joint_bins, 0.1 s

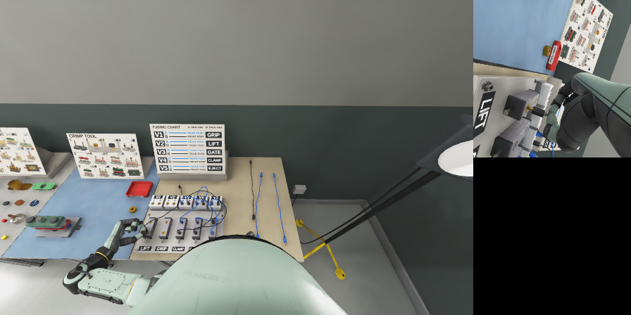R joints -82 26 57 -70 -95 24, 374 441 95, 51 -75 -41, 83 56 -1, 0, tips 23 46 130, 26 62 131, 8 54 76, -14 52 67. Torso joints 705. Base. Head 0 49. Camera 108 0 903, 66 0 -75, 0 -100 0

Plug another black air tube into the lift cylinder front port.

128 128 127 128 128 129 1 128 128 128 128 128 128 128 128 128 128 128 128 128 128 128 128 128 128
